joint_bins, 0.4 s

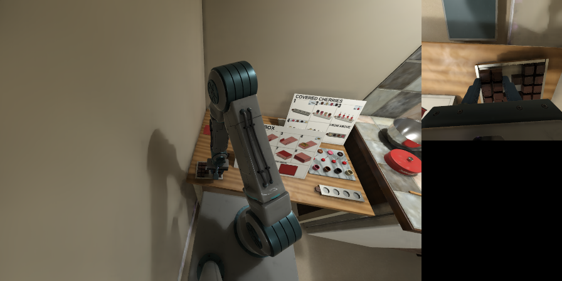R joints -33 42 -1 138 -74 0 -78, 330 171 48, 0 0 -100, -9 100 0, 45. Torso joints 614. Base. Head 8 54. Camera -4 161 816, 58 8 -81, 14 -99 0

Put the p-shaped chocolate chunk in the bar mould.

125 129 125 128 129 126 128 95 128 128 128 128 128 128
